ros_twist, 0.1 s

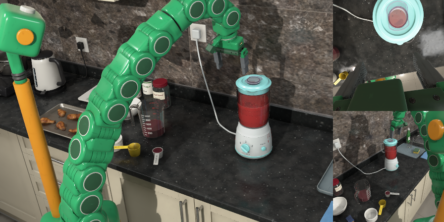R 660 224 404, 15 14 -98, 67 -74 -1, 94. Camera 209 -1179 1077, 12 86 -49, 98 -19 -10

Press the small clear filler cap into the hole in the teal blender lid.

finished: true
